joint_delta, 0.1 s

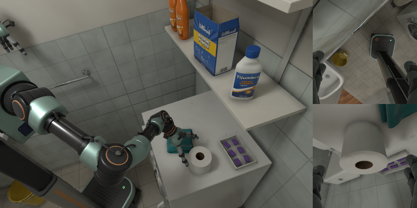R joints -27 68 98 28 -72 16, 342 -655 131, 6 -57 -82, 100 10 0, 126, tips 0 -75 145, 12 74 146, -12 74 146. L joints 18 142 129 -37 77 -66, 314 325 547, 0 0 -100, 0 -100 0, 126, tips 0 75 145, 12 -74 147, -12 -74 147. Torso joints 884. Camera -61 -830 954, 54 42 -73, 47 -87 -16

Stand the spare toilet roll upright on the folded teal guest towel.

R537449456466505449500t500501500i500500500m500500500 L500501500501499499500
